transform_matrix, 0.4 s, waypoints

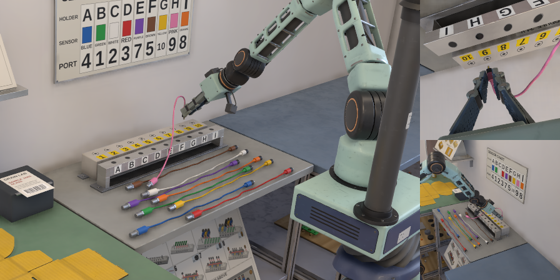R 690 -140 118, 71 1 -71, 0 100 1, 13. Base. Camera -614 1305 855, 59 -70 -39, -74 -67 9
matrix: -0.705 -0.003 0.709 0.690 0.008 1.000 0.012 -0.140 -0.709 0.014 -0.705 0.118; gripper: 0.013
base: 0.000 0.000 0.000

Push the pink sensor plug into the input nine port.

matrix: -0.704 -0.003 0.710 0.693 0.007 1.000 0.011 -0.139 -0.710 0.013 -0.704 0.114; gripper: 0.000
base: -0.001 0.000 0.000
